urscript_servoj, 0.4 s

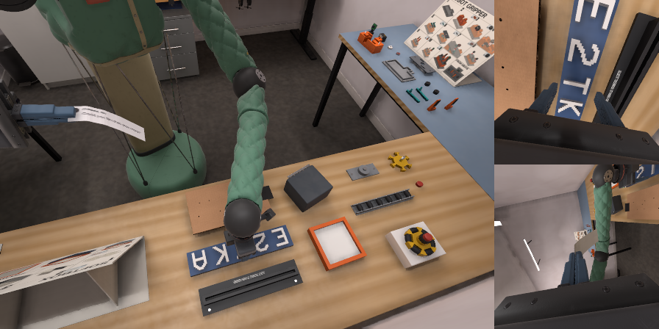R joints 65 79 -61 125 -38 31 35, 665 -261 486, 34 92 -21, -7 -19 -98, 0. L joints 58 4 -57 59 47 -96 112, 936 -69 60, 0 0 -100, 94 -35 0, 70. Torso joints 769. Camera 1112 -220 823, -43 37 -83, 61 79 4
servoj([1.1406, 1.3774, -1.0603, 2.1747, -0.6593, 0.5402, 0.6082]) # right
rq_move(255) # right
servoj([1.0168, 0.0763, -0.9883, 1.0317, 0.8213, -1.6692, 1.9589]) # left
rq_move(93) # left
set_torso([0.769])

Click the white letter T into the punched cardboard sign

rq_move(254) # right
servoj([1.0008, 0.0692, -0.9918, 1.0036, 0.8081, -1.6392, 1.9454]) # left
